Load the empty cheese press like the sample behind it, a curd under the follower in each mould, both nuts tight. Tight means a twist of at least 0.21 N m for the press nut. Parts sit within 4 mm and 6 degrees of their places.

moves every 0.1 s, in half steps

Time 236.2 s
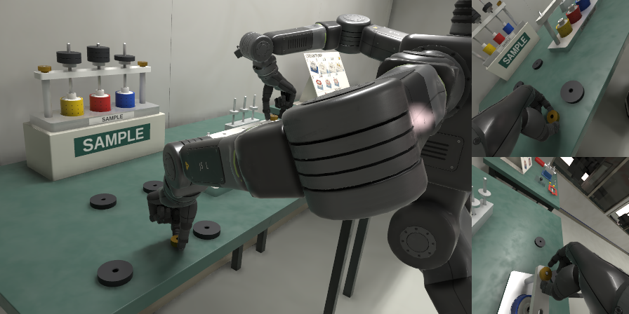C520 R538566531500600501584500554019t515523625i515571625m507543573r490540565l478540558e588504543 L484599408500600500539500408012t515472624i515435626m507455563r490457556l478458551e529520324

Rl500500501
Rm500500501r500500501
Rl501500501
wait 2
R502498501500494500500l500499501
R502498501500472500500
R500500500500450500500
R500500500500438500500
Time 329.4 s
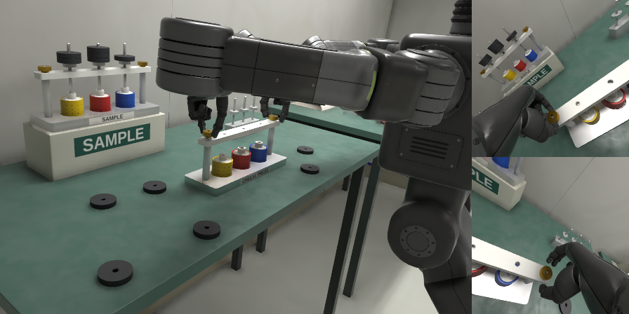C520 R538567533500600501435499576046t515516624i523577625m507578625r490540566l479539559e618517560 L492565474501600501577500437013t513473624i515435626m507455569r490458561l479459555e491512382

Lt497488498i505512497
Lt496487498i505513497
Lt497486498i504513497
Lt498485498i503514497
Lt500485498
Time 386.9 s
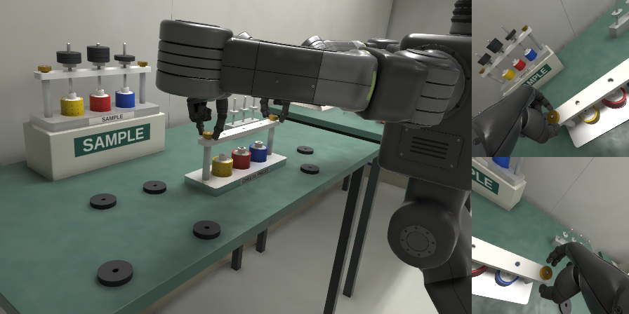C520 R538567533500600501435499576046t515516624i523577625m507577625r490540566l479539559e618517560 L492566474501600501578500437018t515476624i515431626m506455566r490458558l478459553e491513382

Lm500500502l501500502
Lt500499500i500502500r500500501
Lt501493499i501507499m500500502r500500501
Lt501486498i501514498
Lt501483496i502517496r500500501
Lt497485496i502516496l500500501
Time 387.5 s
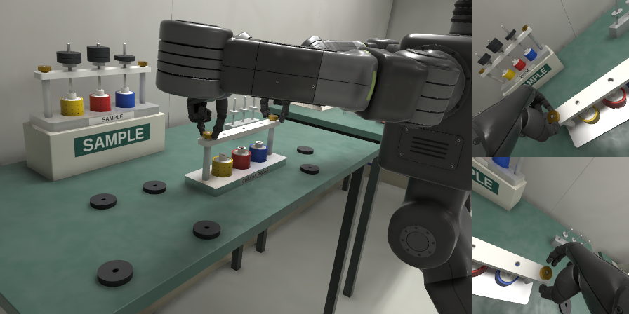C520 R538567533500600501435499576046t515516624i523577625m507577625r490540566l479539559e618517560 L492566474501600500578500437012t515472624i515435626m506456568r490458560l478459555e491513382

Lt497485496i503515495
Lt497484496i504516495m500500501
Lt497483496i504516495
Lt497482496i504516495
Lt498481496i504517495
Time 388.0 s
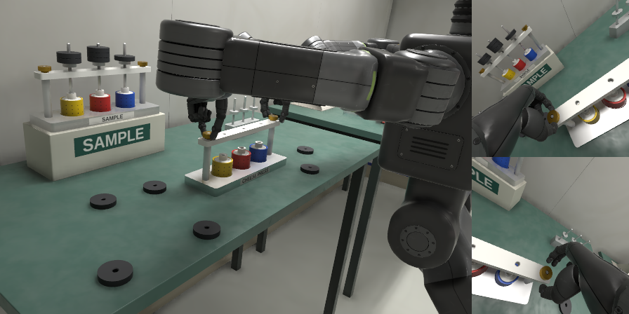C520 R538567533500600501435499576046t515516624i523577625m507577625r490540566l479539559e618517560 L492566474501600500578500437011t510471624i519436626m506456569r490458561l478459555e490513382

Lt498481497
Lt499481497i501518495r500500501
Lt501481497i499518495
Lt494496499i504503500
L501498498499500502500t492498499i505500500
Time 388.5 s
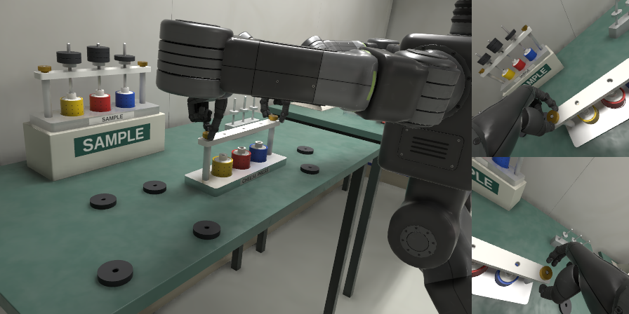C520 R538567533500600501435499576046t515516624i523577625m507577625r490540566l479539559e618518560 L492566474501600500578500437005t503468625i528441626m506456569r490458562l478459556e490513382

Lt493500499i504497500
Lt500503500i500495500
Lt508507500i493493500
L503498499t514508500i487493500
Lt514506500i486495500
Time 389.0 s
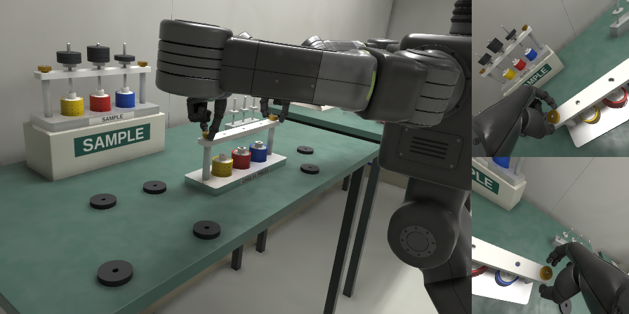C520 R538567533500600501435499576046t515516624i523577625m507577625r490540566l479539559e618518560 L492566474500600500578500437014t505473625i524433626m506456569r490458562l478459556e490513382

Lt509500499i491501499
Lt505491498i497510498
Lt503484496i501516496
Lt499484496i502516496
Lt498484496i503515496
hold
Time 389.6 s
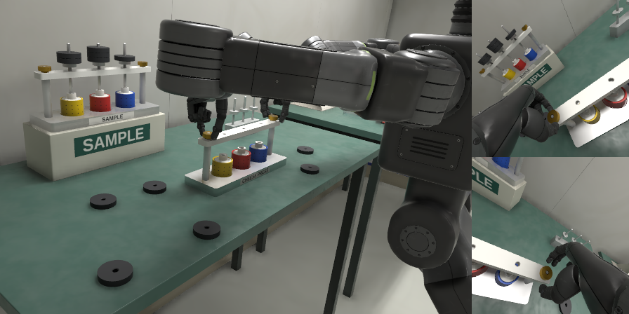C520 R538567533500600501435499576046t515516624i523577625m507578625r490540566l479539559e618517560 L492566474500600500578500437012t513472624i516435625m507456569r490458562l478459556e490513382

Lt498483496i504516496
Lt498483496i504516495
Lt499482496i504517495
Lt500482497i503517495
Lt501481497i502518495
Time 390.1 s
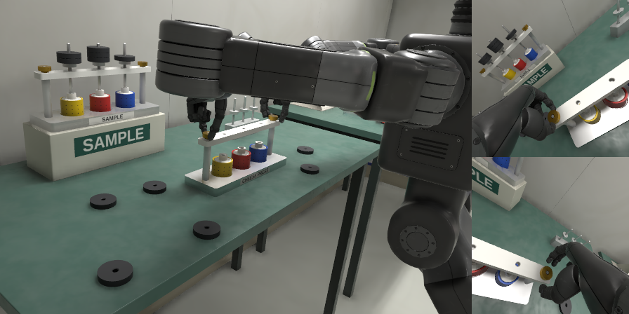C520 R538567533500600501435499576046t515516624i523577625m507577625r490540566l479539559e618517560 L492566474500600500578500437008t506470624i523437626m507456569r490458562l478459556e490513382

Lt502481497
Lt495496500i503504500
Lt494498499i503500500
Lt494500499i504498500
Lt499502500i502496500
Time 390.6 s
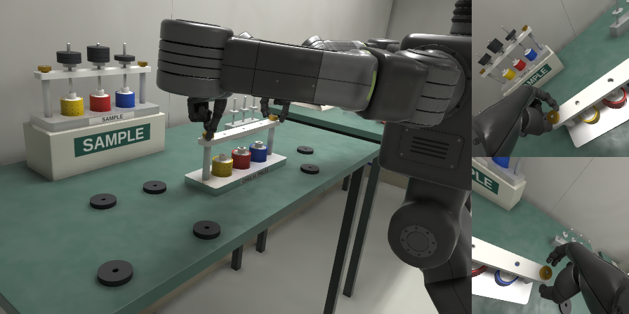C520 R538567533500600501435499576046t515516624i523577625m507577625r490540566l479539559e618518560 L492566474500600500578500437004t499467624i530440626m507456569r490458562l478459556e490513382

Lt505506500i496493500
Lt512508500i489492500
Lt515507500i486494500
Lt511503500i489499500
Lt506494499i495507499
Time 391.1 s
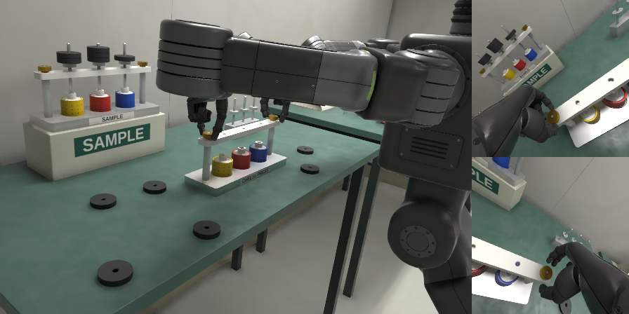C520 R538567533500600501435499576046t515516624i523577625m507577625r490540566l479539559e618517560 L492566474500600500578500437017t513475625i517431626m507456569r490458562l478459556e490513382

Lt503486497i500514497
Lt502483496i501516496
Lt498484496i502516496
Li503515496
Lt497484496i504516495
Lt497483496i504516495
Lt497482496i504517495
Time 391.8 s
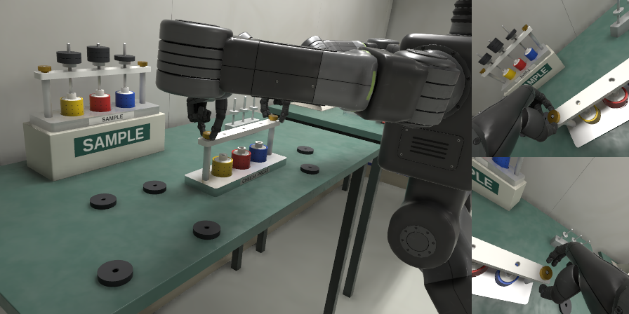C520 R538567533500600501435499576046t515516624i523577625m507577625r490540566l479539559e618517560 L492566474500600500578500437011t511472624i517435626m507456569r490458562l478459556e490513382

Lt500482497i504517495
Lt501481497i503518495
hold
Lt503481497i498517495
Lt495497499i503502499
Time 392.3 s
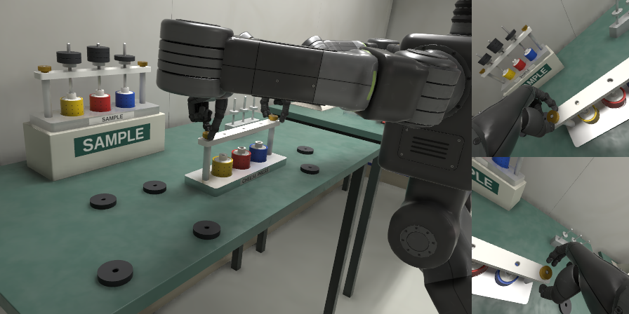C520 R538567533500600501435499576046t515516624i523577625m507577625r490540566l479539559e618517560 L492566474500600500578500437005t503468625i527441626m507456569r490458562l478459556e490513382

Lt493500499i504498500
Li503496500
Lt501504500i498494500
Lt509507500i491492500
Lt515508500i487493500
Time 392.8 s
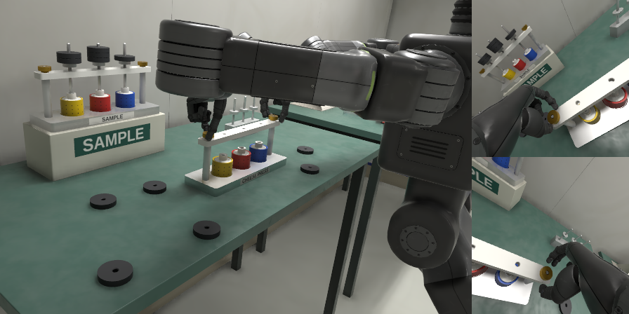C520 R538567533500600501435499576046t515516624i523577625m507577625r490540566l479539559e618518560 L492566474500600500578500437011t501471624i527435625m507456569r490458562l478459556e490513382

Lt514505500i488497500
Lt508498499i493503499
Lt504489498i498511498
Lt502483497i501516497
Lt498484496i502516496
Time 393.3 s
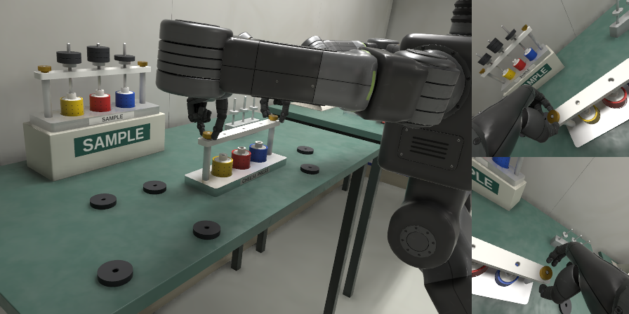C520 R538567533500600501435499576046t515516624i523577625m507577625r490540566l479539559e618517560 L492566474500600500578500437013t514473624i515435625m507456569r490458562l478459556e490513382

hold
Lt497484496i503516496
Lt497483496i504516495
Lt497482496i505516495
Lt498481496i505517495
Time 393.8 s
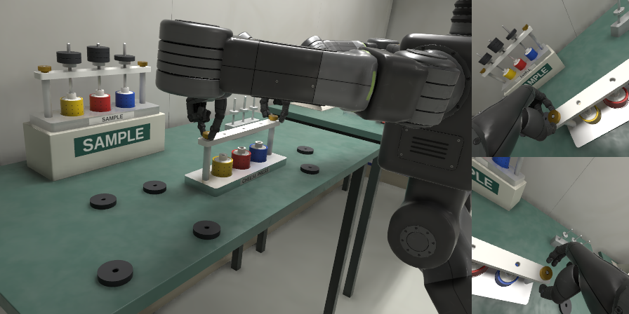C520 R538567533500600501435499576046t515516624i523577625m507577625r490540566l479539559e618517560 L491566474500600500578500437010t507470624i520436626m507456569r490458562l478459556e490513382

Lt500481497i503517495
Li501517495
Lt503481497i499517495
Lt495496500i503503500
Lt495500500i504500500
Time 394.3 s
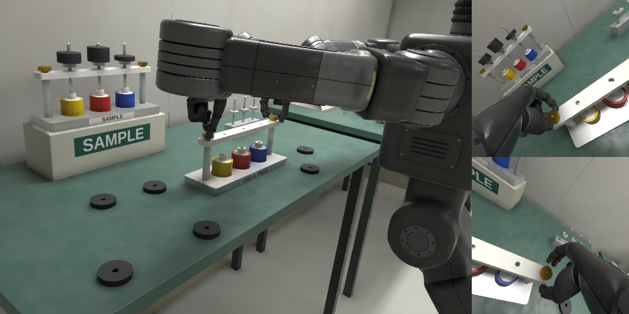C520 R538567533500600501435499576046t515516624i523577625m507577625r490540566l479539559e618518560 L492566474500600500578500437004t499466625i529440626m507456569r490458562l478459556e490513382

Lt496502500i504498500
Lt500504500i501496500
Lt506507500i494493500
Lt513508500i487492500
Lt515507499i486494499
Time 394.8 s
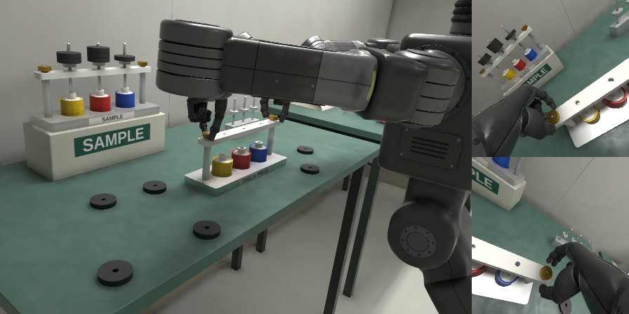C520 R538567533500600501435499576046t515516624i523577625m507577625r490540566l479539559e618517560 L492566474500600500578500437015t507474625i522432626m507456569r490458562l478459556e490513382

Lt511501499i491500499
Lt505492498i496509498
Lt502485497i500516497
Lt502483497i502516497
Lt498484496i503516496
hold
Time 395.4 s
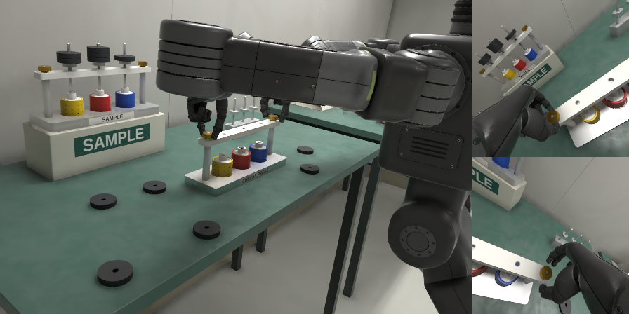C520 R538567533500600501435499576046t515516624i523577625m507578625r490540566l479539559e618517560 L492566474500600500578500437012t514472625i516435626m507456569r490458562l478459556e490513382

Lt497483495i504516495
Lt497483496
Lt496481496i504517495
Li503517495
Lt497480496
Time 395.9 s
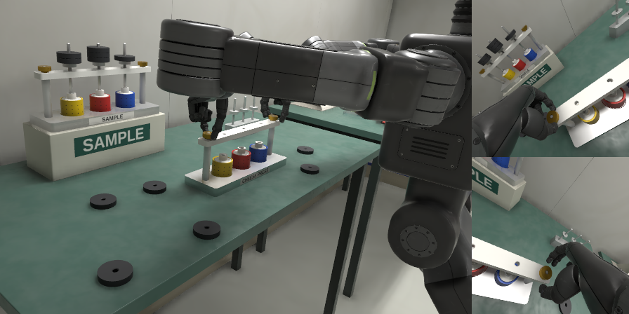C520 R538567533500600501435499576046t515516624i523577625m507577625r490540566l479539559e618518560 L492566474500600500578500437010t510471625i523437626m507456569r490458562l478459556e490513382

Lt498479496i500517495
hold
Lt490496499i504499501
Lt488498499i505496501
Lt492500498i503494500
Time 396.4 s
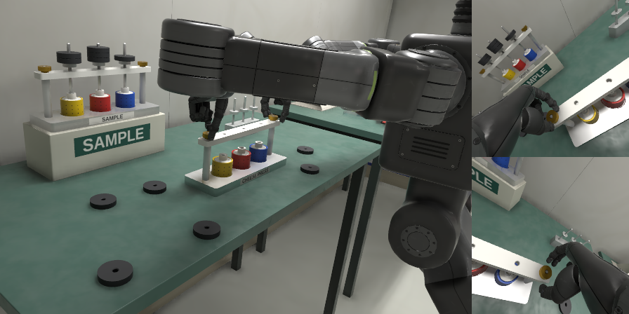C520 R539567533499600501435499576046t515516624i523577625m507577625r490540566l479539559e618518560 L493566474500600500578500437005t502469626i529442625m507456569r490458562l478459556e490513382

Lt502504499i497493500
Lt511508500i490492500
Lt515508500i486493500
Lt512504500i488497500
Lt507496499i494505499
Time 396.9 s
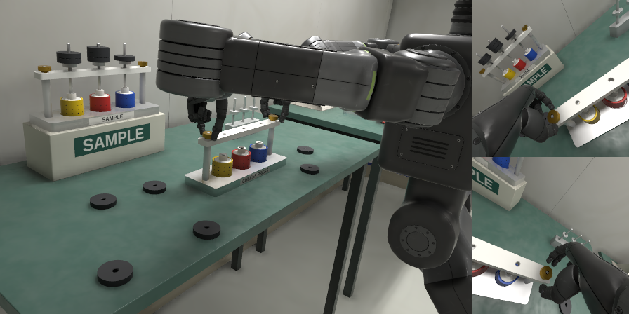C520 R538567533500600501435499576046t515516624i523577625m507577625r490540566l479539559e618517560 L492566474500600500578500437017t512475625i518431626m507456569r490458562l478459556e490513382

Lt504487498i499513498
Lt502483496i501517496
Lt498484496i502516496
hold
Lt498484496i504516496
Lt498483496i505516495
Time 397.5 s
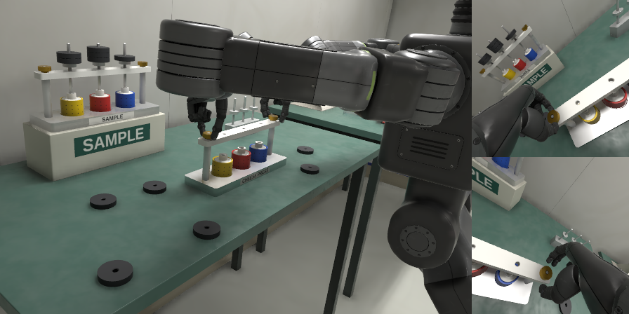C520 R538567533500600501435499576046t515516624i523577625m507577625r490540566l479539559e618517560 L492566474500600500578500437012t512472625i517435626m507456569r490458562l478459556e490513382

Lt497482496
Lt497481496i503517495
Lt500481497i502517495
Lt501481497i501517495
Lt502481497i499517495
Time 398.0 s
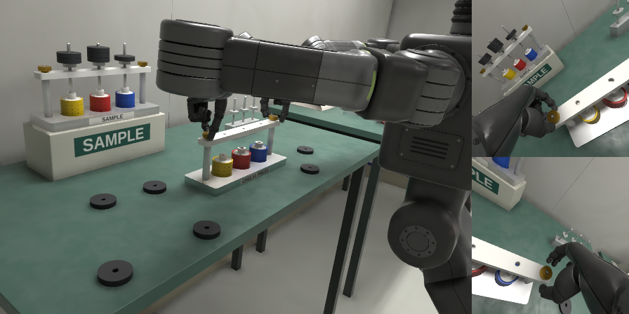C520 R538567533500600501435499576046t515516624i523577625m507577625r490540566l479539559e618517560 L492566474500600500578500437006t504469625i527439626m507456569r490458562l478459556e490513382

Lt495496499i503503500
Lt493499499i504499500
Lt494500499i504497500
Lt500503500i500495500
Lt508507500i493492500
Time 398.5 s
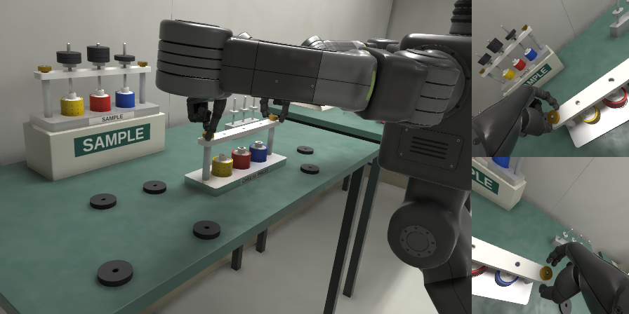C520 R538567533500600501435499576046t515516624i523577625m507577625r490540566l479539559e618518560 L492566474500600500578500437008t499469625i530437626m507456569r490458562l478459556e490513382

Lt514508500i487492500
Lt514506500i486495500
Lt509499499i491502499
Lt504490498i497510498
Lt502484497i501516497
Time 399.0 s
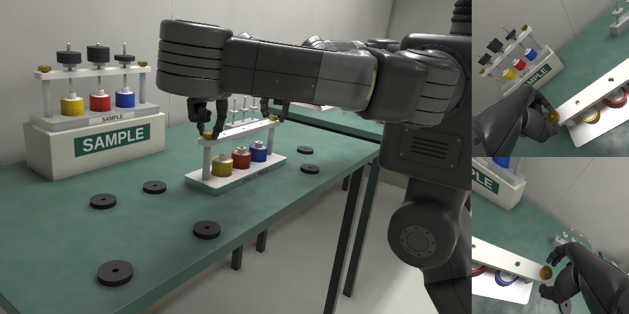C520 R538567533500600501435499576046t515516624i523577625m507578625r490540566l479539559e618517560 L492566474500600500578500437013t514473624i515434625m507456569r490458562l478459556e490513382

Lt498484496i502516496
hold
Lt498484496i504516496
Lt498483496
Lt497482496i504516495
Lt497481496i504517495
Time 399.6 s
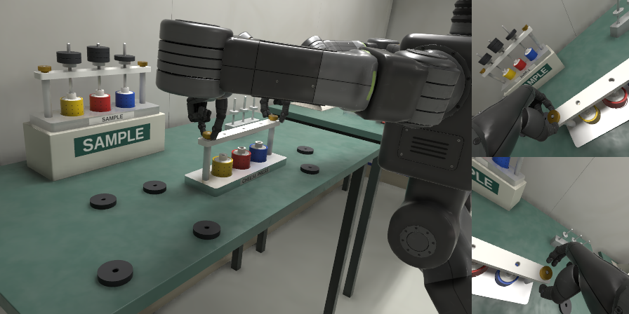C520 R538567533500600501435499576046t515516624i523577625m507577625r490540566l479539559e618517560 L492566474500600500578500437012t512472625i518435626m507456569r490458562l478459556e490513382

Lt498481497i503518495
Lt501481497i502518495
Lt502481497
Lt495496499i503504499
Lt494498499i504501499
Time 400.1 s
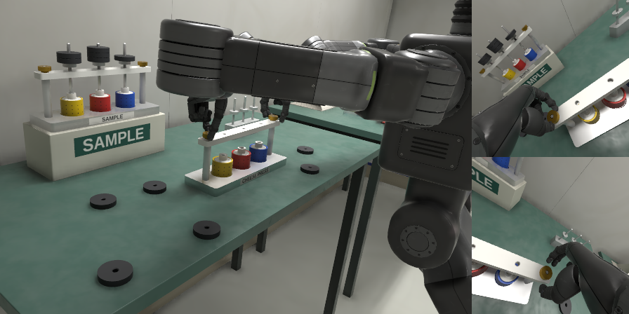C520 R538567533500600501435499576046t515516624i523577625m507577625r490540566l479539559e618517560 L492566474500600500578500437005t503468625i528440626m507456569r490458562l478459556e490513382

Lt494500499i505498500
Lt498502500i502497500
Lt504506500i495493500
Lt511508500i488492500
Lt515507500i486493500
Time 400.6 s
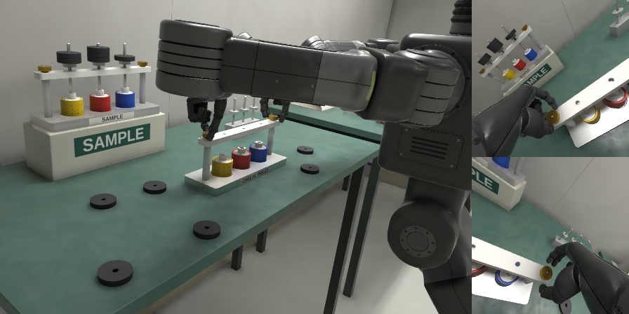C520 R538567533500600501435499576046t515516624i523577625m507578625r490540566l479539559e618518560 L492566474500600500578500437011t500471625i528435626m507456569r490458562l478459556e490513382

Lt512502500i490499500
Lt507494499i495507499
Lt503486497i499515497
Lt502483496i501516496
Lt498484496i502516496
Li503515496
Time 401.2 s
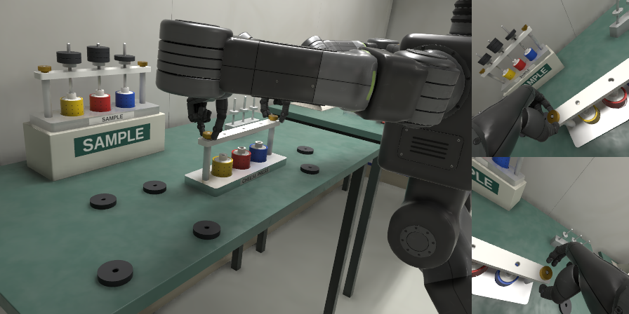C520 R538567533500600501435499576046t515516624i523577625m507577625r490540566l479539559e618517560 L492566474500600500578500437012t514472624i515435626m507456569r490458562l478459556e490513382

Lt497484496i504516496
Lt497483496i505516495
Lt497482496i505517495
Lt497480496i504517495
Lt499480497i502517495
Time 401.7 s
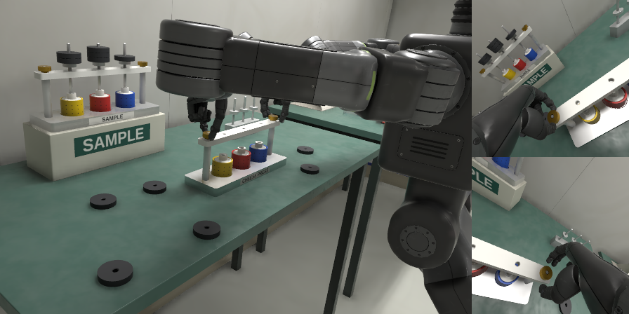C520 R538567533500600501435499576046t515516624i523577625m507578625r490540566l479539559e618517560 L492566474500600500578500437009t507470625i524437626m507456569r490458562l478459556e490513382

Li500517495
Lt502481497i498517495
Lt494497499i503502500
Lt493499499i504498500
Lt494501499i503497500
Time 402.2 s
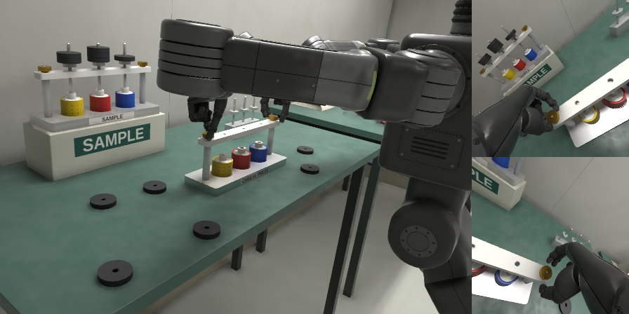C520 R538567533500600501435499576046t515516624i523577625m507577625r490540566l479539559e618518560 L492566474500600500578500437005t498468625i531440626m507456569r490458562l478459556e490513382

Lt501504500i498494500
Lt509508500i491492500
Lt515508500i487493500
Lt514504499i488497499
Lt509497499i493503499
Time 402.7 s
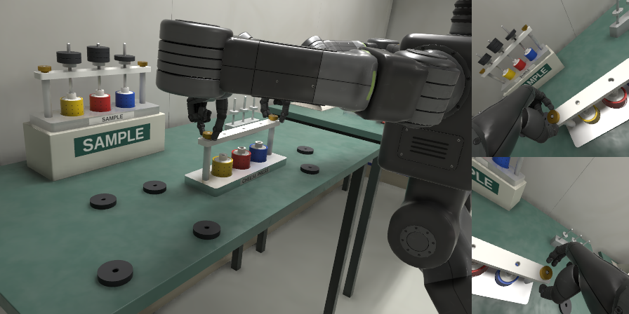C520 R538567533500600501435499576046t515516624i523577625m507577625r490540566l479539559e618517560 L492566474500600500578500437017t513475624i517432625m507456569r490458562l478459556e490513382

Lt504489498i498511498
Lt502484497i501516497
Lt498484496i502516496
hold
Lt497484496i503516496
Lt497483496i504516495
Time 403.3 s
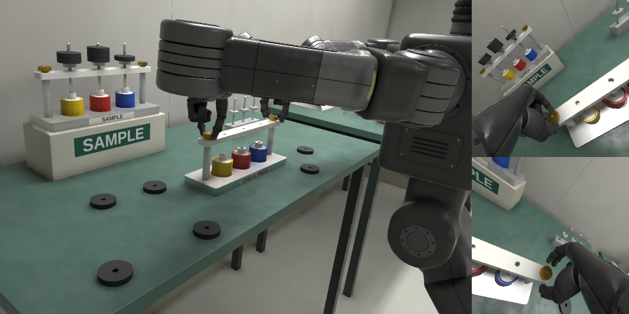C520 R538567533500600501435499576046t515516624i523577625m507577625r490540566l479539559e618517560 L492566474500600500578500437012t513472624i516435626m507456569r490458562l478459556e490513382

Lt497482496i505516495
Lt496481496i504517495
Lt496480496i503517495
Lt497480496i501517495
Lt498479496i500517495
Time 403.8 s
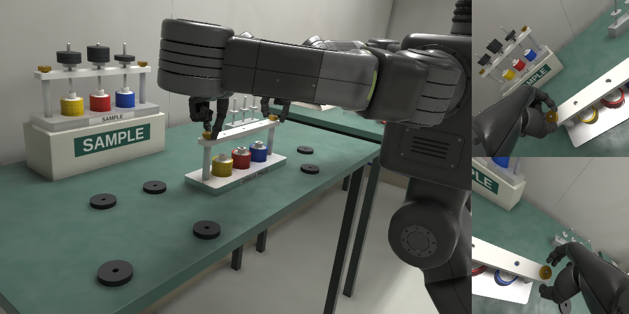C520 R539567533499600501435499576046t515516624i523577625m507577625r490540566l479539559e618518560 L493566475500600500578500437007t509470626i526441625m507456569r490458562l478459556e490513383

Lt491495499i504501500
Lt489497498i505497500
Lt489498498i504496500
Lt498502499i501495500
Lt506507500i494493501
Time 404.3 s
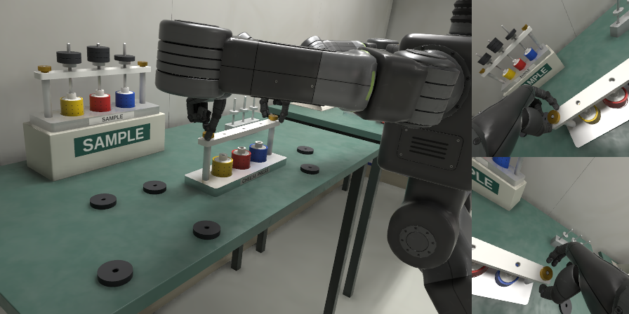C520 R538567533500600501435499576046t515516624i523577625m507578625r490540566l479539559e618518560 L492566474500600500578500437006t497468624i531439625m507456569r490458562l478459556e490513382

Lt513508500i488492500
Lt515507500i486494500
Lt510501499i490500499
Lt505492499i496508499
Lt502484497i500515497
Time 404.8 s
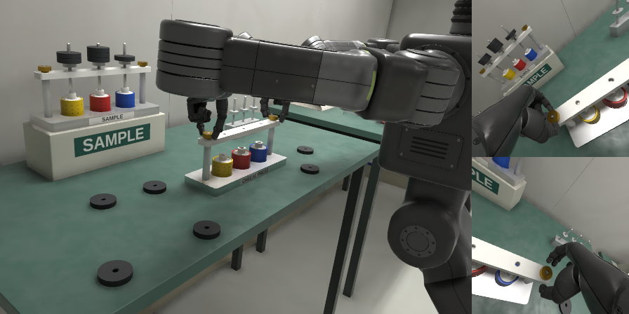C520 R538567533500600501435499576046t515516624i523577625m507577625r490540566l479539559e618517560 L492566474500600500578500437013t514473624i516434625m507456569r490458562l478459556e490513382

Lt502483497i502516497
Lt498484496i502515496
Li503516496
Lt497484496i504516495
Lt497483496i505516495
Lt496481496i504517495
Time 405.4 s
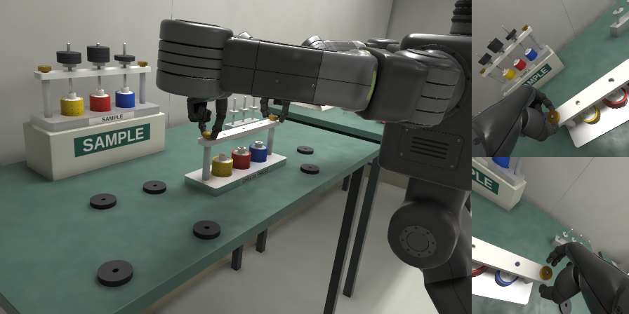C520 R538567533500600501435499576046t515516624i523577625m507577625r490540566l479539559e618518560 L492566474500600500578500437011t512472625i520436626m507456569r490458562l478459556e490513382

Lt497480496i503517495
Lt497480496i501517495
Lt498479496i500517495
Li498516495
Lt499488498i499508498
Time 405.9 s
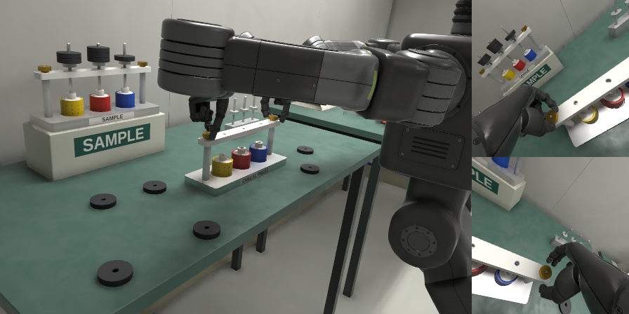C520 R539567533499600501435499576046t515516624i523577625m507577625r490540566l479539559e618518560 L493566475500600500578500437005t505469625i528442625m507456569r490458562l478459556e490513382

Lt495495499i502500500
Lt492499499i505496500
Lt494501499i502495500
Lt503505499i496492500
Lt512508499i489492500
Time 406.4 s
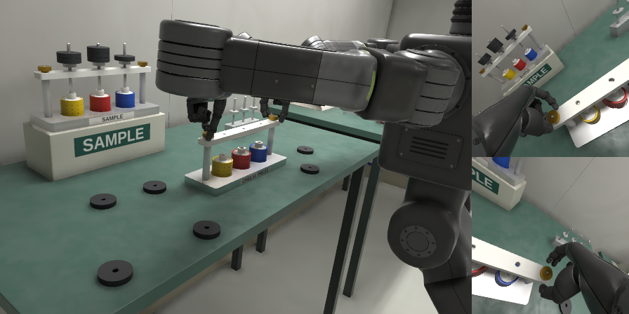C520 R538567533500600501435499576046t515516624i523577625m507577625r490540566l479539559e618518560 L492566474500600500578500437010t501471625i528435625m507456569r490458562l478459556e490513382

Lt515507499i486493500
Lt498499500i501501500
Lt502500501i499500500m500501503r500501501l500501501
Lt505502500i495499500m500501505r500502504l501502503
hold
